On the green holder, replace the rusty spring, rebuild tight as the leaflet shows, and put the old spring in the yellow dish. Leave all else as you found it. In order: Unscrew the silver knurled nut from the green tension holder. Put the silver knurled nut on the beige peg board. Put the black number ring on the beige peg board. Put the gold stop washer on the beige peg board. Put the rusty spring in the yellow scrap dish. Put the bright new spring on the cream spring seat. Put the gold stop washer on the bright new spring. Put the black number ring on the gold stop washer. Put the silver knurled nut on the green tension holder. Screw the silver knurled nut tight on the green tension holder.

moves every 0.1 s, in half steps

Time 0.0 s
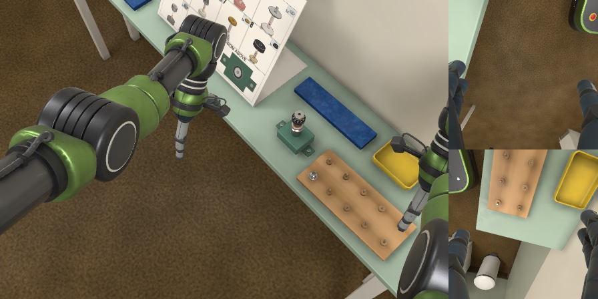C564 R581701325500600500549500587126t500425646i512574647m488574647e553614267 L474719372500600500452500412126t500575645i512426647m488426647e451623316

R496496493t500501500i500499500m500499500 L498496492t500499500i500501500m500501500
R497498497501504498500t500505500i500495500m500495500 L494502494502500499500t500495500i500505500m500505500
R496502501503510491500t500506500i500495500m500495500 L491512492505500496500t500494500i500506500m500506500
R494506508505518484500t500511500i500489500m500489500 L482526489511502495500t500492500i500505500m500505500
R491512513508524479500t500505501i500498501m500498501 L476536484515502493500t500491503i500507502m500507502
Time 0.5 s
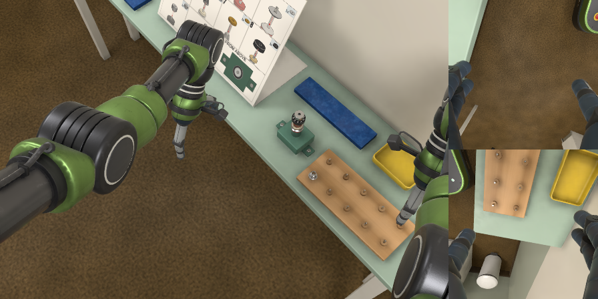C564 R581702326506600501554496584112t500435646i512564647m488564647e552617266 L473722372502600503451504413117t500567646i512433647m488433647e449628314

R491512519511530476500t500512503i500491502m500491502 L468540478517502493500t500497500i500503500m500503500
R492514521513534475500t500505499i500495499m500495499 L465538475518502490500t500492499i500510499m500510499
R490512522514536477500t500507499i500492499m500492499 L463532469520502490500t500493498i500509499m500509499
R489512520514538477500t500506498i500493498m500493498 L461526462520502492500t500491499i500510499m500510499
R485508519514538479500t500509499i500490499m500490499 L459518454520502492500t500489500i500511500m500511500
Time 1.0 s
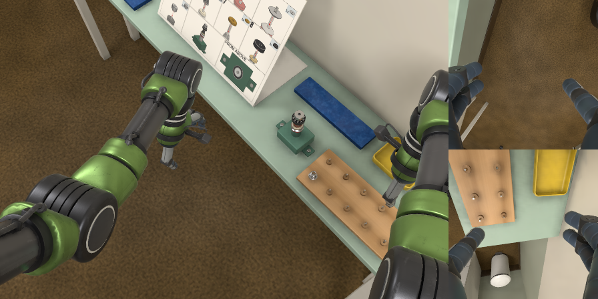C564 R579706332525597506571478566091t500446646i512554647m488554647e546625263 L466729366508598517451519415092t500555645i512446647m488446647e440646296

R484508515513538481500t500510500i500489500m500489500 L458510446520502492500i500505500m500505500
R481506514514540483500t500511500i500488500m500488500 L457498440520502492500t500490500i500507500m500507500
R478506511514540485500t500512500i500488500m500488500 L455488434521502494500t500497500i500504500m500504500
R475506508515542487500t500511500i500488500m500488500 L454478430521504494500t500496500i500511500m500511500
R475504506515542489500t500512500i500488500m500488500 L457468427521504494500t500495500i500505500m500505500
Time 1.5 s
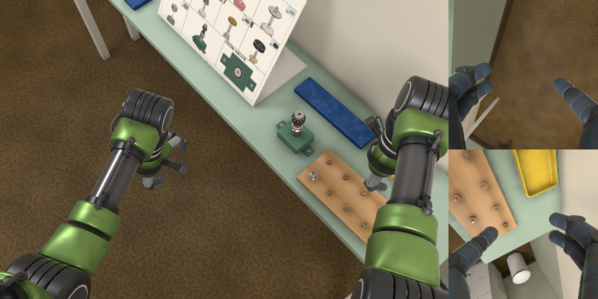C564 R576707335538592506584463540057t500462646i512537647m488537647e541631259 L456728354514594531451534420071t500545646i512457647m488457647e429659272

R472502504516542491500t500512500i500488500m500488500 L458460423521502494500i500505500m500505500
R470500503514542492500t500512500i500488500m500488500 L456454417520502496500t500495500i500504500m500504500
R465500502515542495500t500509498i500493499m500493499 L453446414520502496500t500491499i500508500m500508500
R463502501514542498500t500504500i500497500m500497500 L452436412520502496500t500480496i500516498m500516498
R460502500515542500500t500508498i500495499m500495499 L455430415520502496500t500501500i500499500m500499500
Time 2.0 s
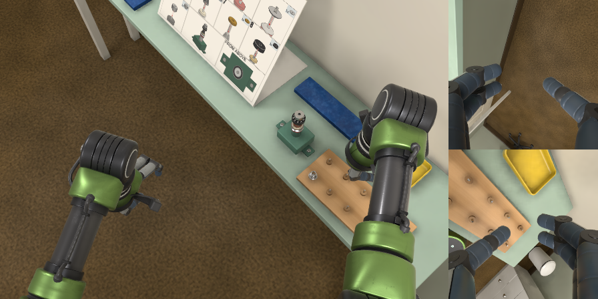C564 R569708336543590502590457507031t500476645i512525646m488525646e536637254 L447717337518587545451548427042t500529644i512469646m488469646e419663245

R460502498515542500500t500515495i500488497m500488497 L459426420520502496500t500507501i500495500m500495500
R455500497515542502500t500503499i500497499m500497499 L467432433516502497500
R450500494514542504500t500493502i500503501m500503501 L474444447512502498500
R448500493515544508500 L483462465508500498500
R446500494514544510500
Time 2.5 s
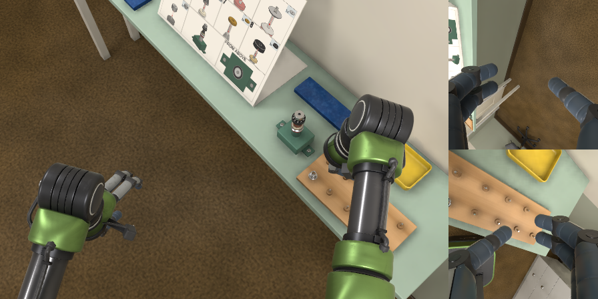C564 R559708336541591498588460474028t500477645i512522646m488522646e531643249 L441704325521582553451556433060t500539646i512462646m488462646e414660226

R444498494514542512500
R444494494514542512500
R441494491513542515500
R436492490512542517500 L499498496
R434492489512540519500
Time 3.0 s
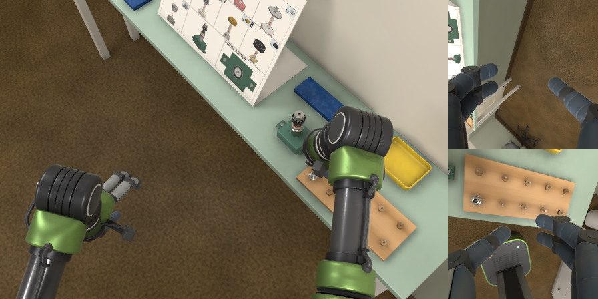C564 R546707335530595495578473444030t500476645i512523646m488523646e527648243 L441704325521582553452556433060t500539646i512462646m488462646e413660224

R431490487512540519500
R429488488511538522500
R429488488511538524500
R429486488510536526500
R432486489510534526500
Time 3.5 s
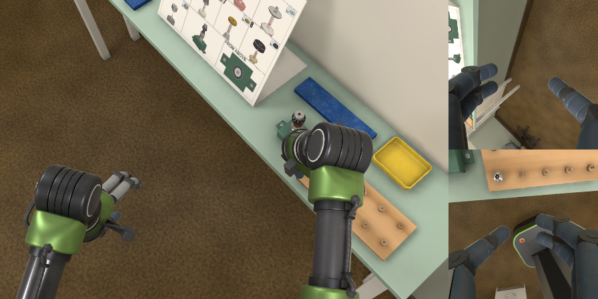C564 R530705332512599497562490422030t500476645i512523646m488523646e523653235 L440704325521582553452556433060t500539646i512462646m488462646e413660224

R443486490507530523500
R454488493506524519500
R469492495504516513500
R484496496
hold
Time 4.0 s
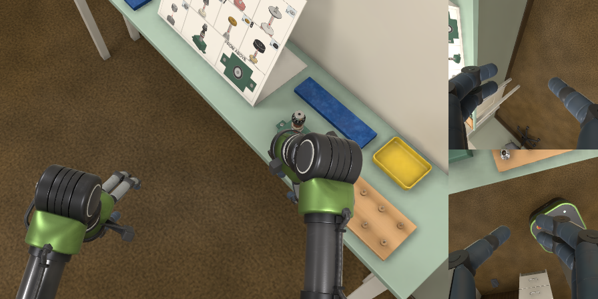C564 R522703332501600500551499414030t500476645i512523646m488523646e521655231 L440704324521582553452556433060t500539646i512462646m488462646e413660224

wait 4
R500498494 L501498496
hold
hold
L499498496
hold
hold
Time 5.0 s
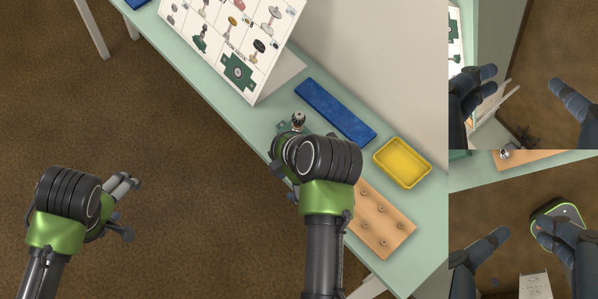C564 R522703331500600500552499414030t500476645i512523646m488523646e521655230 L440704324521582553452556433060t500539646i512462646m488462646e413660224

hold
B503501500
B512504500
B524508500
B535511500
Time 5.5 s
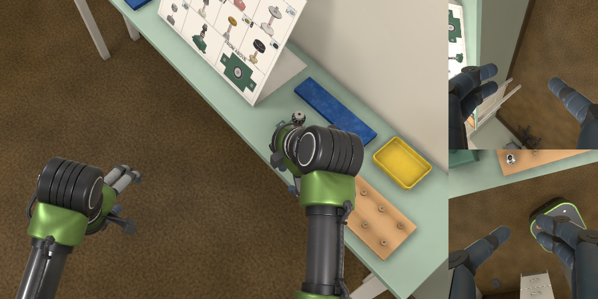C564 R523702336501600500552500414030t500476645i512523646m488523646e522655236 L441703329521582554452556433060t500539646i512462646m488462646e414660229

B544514501
B550516501
B552517500
B551516500
B546514500
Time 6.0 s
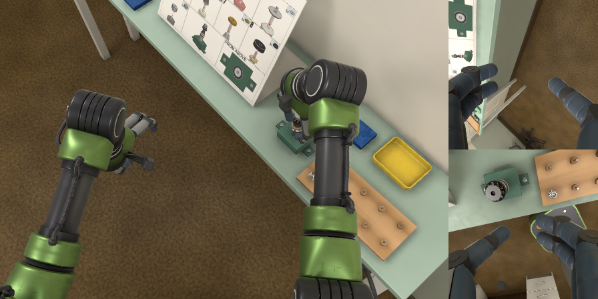C564 R529704366500600499552499414030t500476645i512523646m488523646e527655262 L447704359521582553452556432060t500539646i512462646m488462646e419660256

B539512501
R499494490 B529509500
B518506500
hold
hold
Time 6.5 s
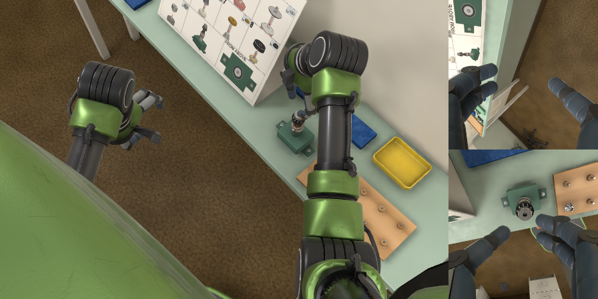C564 R531703377500600499552499414030t500476645i512523646m488523646e529655275 L449704370521582553452556432060t500539646i512462646m488462646e422660269

hold
hold
hold
hold
hold
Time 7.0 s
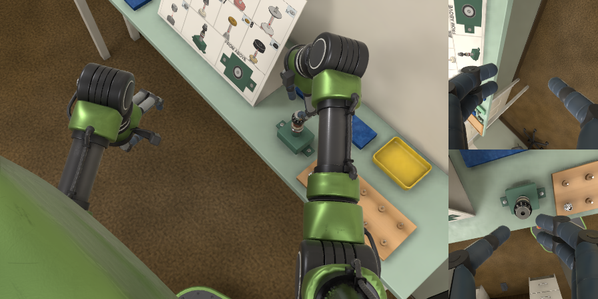C564 R531703377500600500552499414030t500476645i512523646m488523646e530655276 L449704369521582553452556433060t500539646i512462646m488462646e422660269

hold
hold
R503514495
R506532498
R507550502
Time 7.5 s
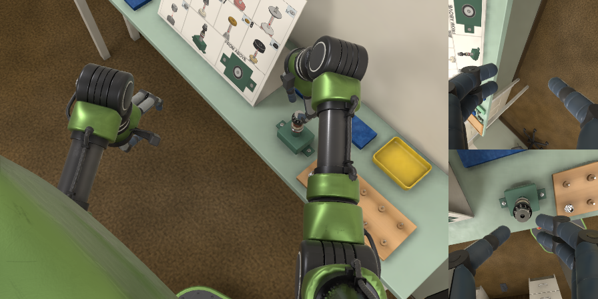C564 R531706376501600500552499414030t500476645i512523646m488523646e530655276 L449704369521582553452556433060t500539646i512462646m488462646e422660269

R505554503
R502548501502500499500
R502536499
hold
R499508496
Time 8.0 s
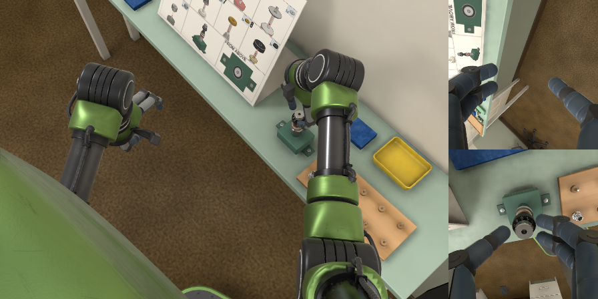C564 R532715377501600500552500414030t500476645i512523646m488523646e530655276 L449704369521582553452556433060t500539646i512462646m488462646e422660269

hold
Rt500504500i500496500m500496500
Rt500508500i500493500m500493500
Rt500505498i500496499m500496499
Rt500502500i500498500m500498500
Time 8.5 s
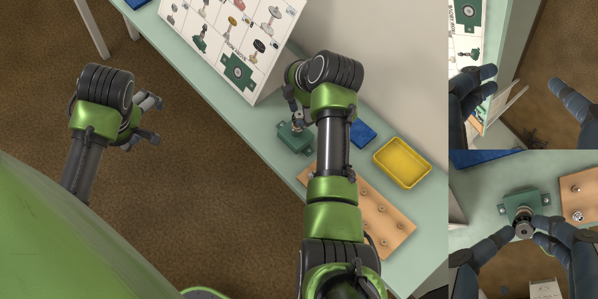C564 R532715377501600500552500414019t500482644i512518646m488518646e530655276 L449704369521582553452556433060t500539646i512462646m488462646e422660269

Rt500504500i500496500m500496500
Rt500502501
Rt500504500i500496500m500496500
Rt500504498i500498499m500498499
Rt500511495i500493497m500494497
Rt500517492i500488495m500489495
